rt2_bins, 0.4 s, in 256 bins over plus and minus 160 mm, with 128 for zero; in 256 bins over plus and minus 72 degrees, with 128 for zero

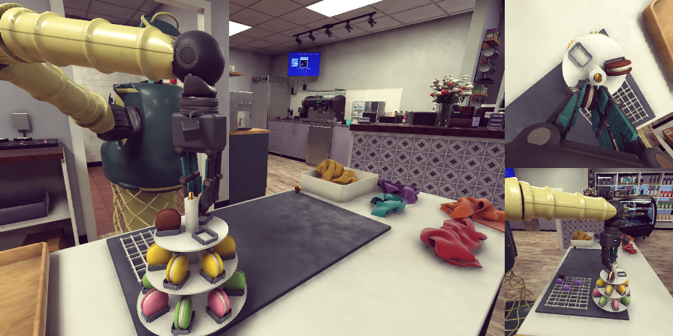R 834 -320 1021, 0 0 -100, -88 -47 0, 21. Camera 1190 -568 1180, -66 71 -24, 73 68 2

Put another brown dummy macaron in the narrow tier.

0 129 128 116 128 128 128 255
